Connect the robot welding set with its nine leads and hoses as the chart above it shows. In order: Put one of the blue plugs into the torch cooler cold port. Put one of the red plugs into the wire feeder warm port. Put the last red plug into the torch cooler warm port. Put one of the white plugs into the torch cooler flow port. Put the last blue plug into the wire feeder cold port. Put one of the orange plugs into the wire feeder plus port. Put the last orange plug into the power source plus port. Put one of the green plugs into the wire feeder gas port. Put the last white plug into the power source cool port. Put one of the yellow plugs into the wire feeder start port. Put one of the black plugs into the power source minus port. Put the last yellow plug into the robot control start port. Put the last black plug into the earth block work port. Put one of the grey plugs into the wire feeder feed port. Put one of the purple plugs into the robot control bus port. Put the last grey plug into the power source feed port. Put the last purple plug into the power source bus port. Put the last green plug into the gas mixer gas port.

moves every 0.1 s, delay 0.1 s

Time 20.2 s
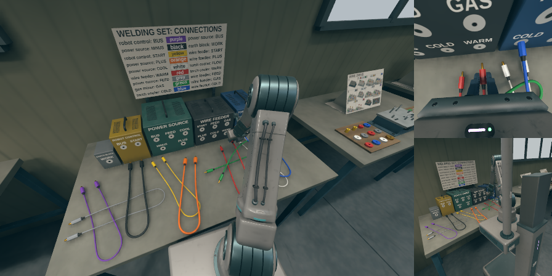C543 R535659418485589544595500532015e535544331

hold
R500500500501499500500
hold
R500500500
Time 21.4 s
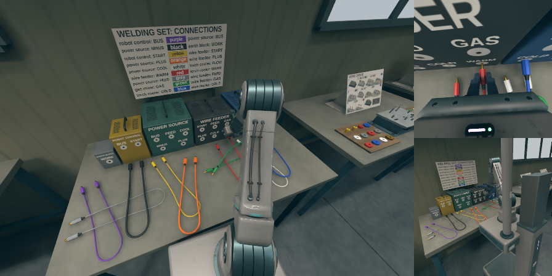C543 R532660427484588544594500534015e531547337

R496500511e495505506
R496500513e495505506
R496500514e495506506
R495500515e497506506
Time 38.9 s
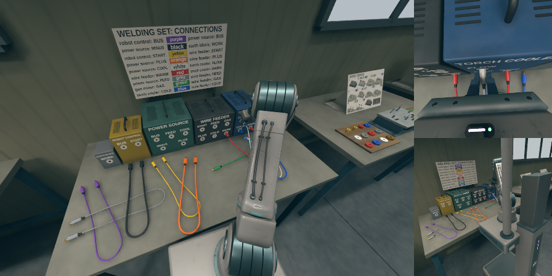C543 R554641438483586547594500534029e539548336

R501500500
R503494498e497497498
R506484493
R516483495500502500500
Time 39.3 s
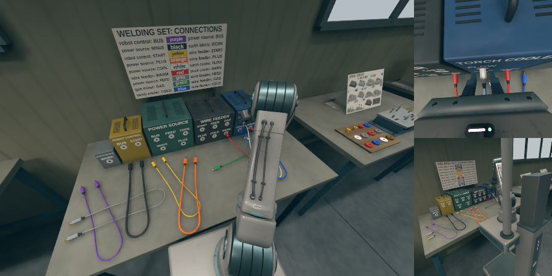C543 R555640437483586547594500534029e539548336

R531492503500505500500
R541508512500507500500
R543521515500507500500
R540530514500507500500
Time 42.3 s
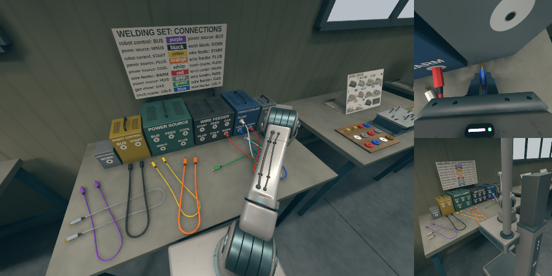C543 R592670447491587549598500518014e559577351

R495482484e493476489
R485469482500499500500
R475463484
R468458487499498500500
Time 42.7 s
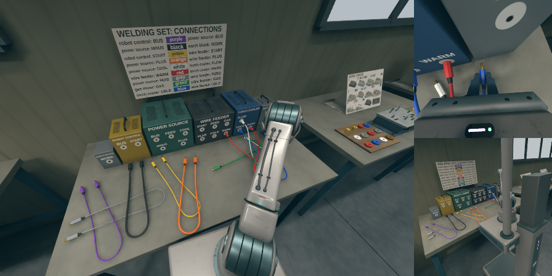C543 R590664443491586549598500518014e556569347

R467457486500498500500
R467456486500498500500
R466458485499498500500
R462462484499498500500
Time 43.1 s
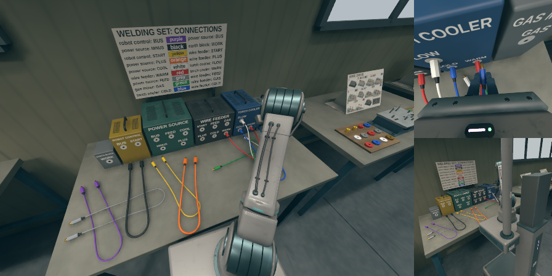C543 R576646437490586550598500520014e547553339

R458469483499497500500
R454479481500497500500
R451490479500497500500
R449503479499497501500
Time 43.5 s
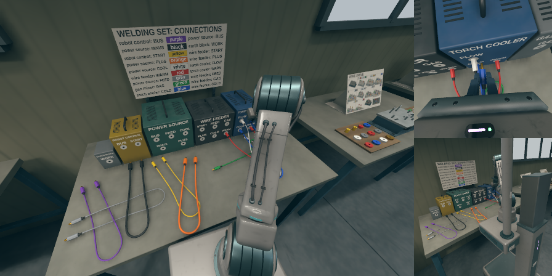C543 R559633430489587549597499524014e537542328

R450513479499497501500
R454524481499497500500
R457530482
R459536484500498500500
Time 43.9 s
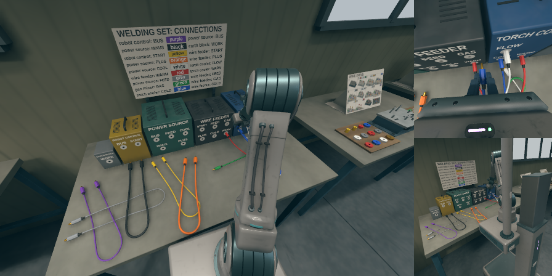C543 R539637421486587548596500528014e530537322

R461538484500497500500
R465537485
R468533488500498500500
R475524495
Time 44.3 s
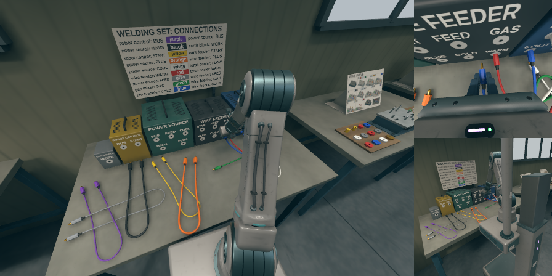C543 R523652415485587547595500531014e529538325

R483514502
R491506503
hold
hold
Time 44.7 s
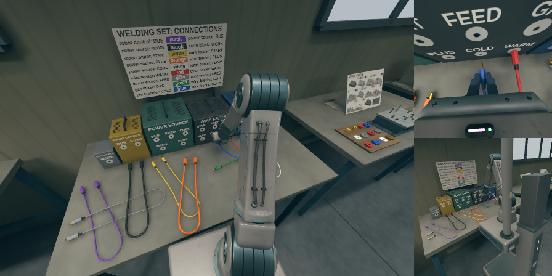C543 R515660414484587547595500532014e528541329

hold
hold
R500500500
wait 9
R498500506
R496499512
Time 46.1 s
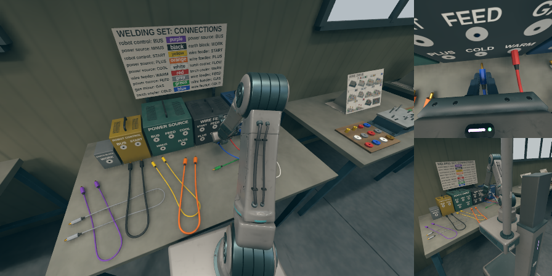C543 R515660414484587547595500532014e528541329

R495500514499500500500e486505508
R496500512e487505507
R496499511e490505506
R496499510e493505505
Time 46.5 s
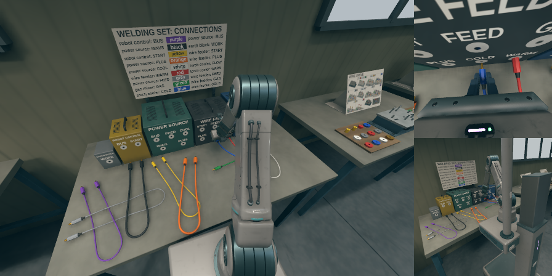C543 R513660420484587546595500532014e523544333

R496500511e494505505
R496500513e494505506
R496500513e494505506
R495500515e495505506
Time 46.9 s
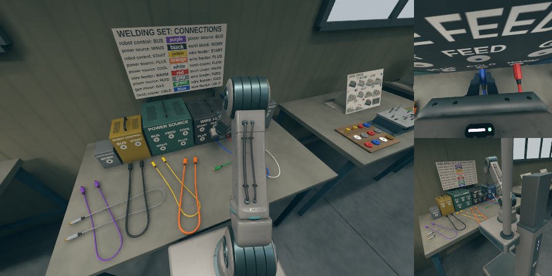C543 R512660423484588545595500532014e521545335

R496500512e498504504
Re501503503
hold
hold
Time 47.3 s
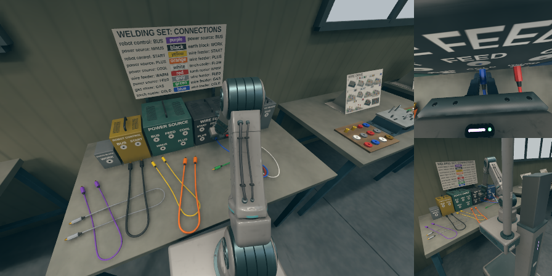C543 R511660424484588544595500532014e519546336

R499499505
R501500500
R501499499
hold
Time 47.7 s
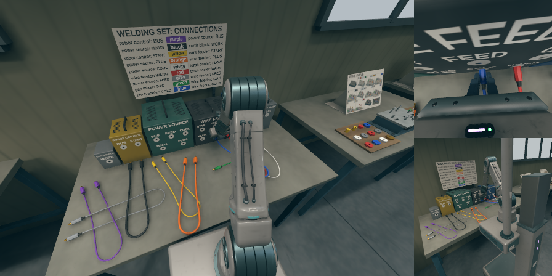C543 R512660423485588546595500532014e520545334

hold
R500499499501500500515
hold
hold
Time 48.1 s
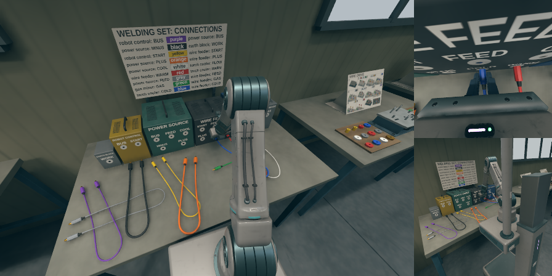C543 R512660423485587546595500532029e521545334

hold
R500495497
R500485491
R491481482500502501506
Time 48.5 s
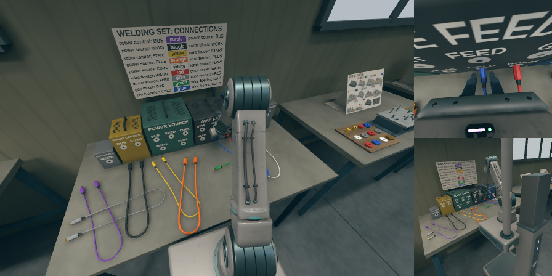C543 R512657421485587547595500532029e521543331

R477488473500505501500
R465497468500508500500
R459502467500509500500
R459504467500509500500
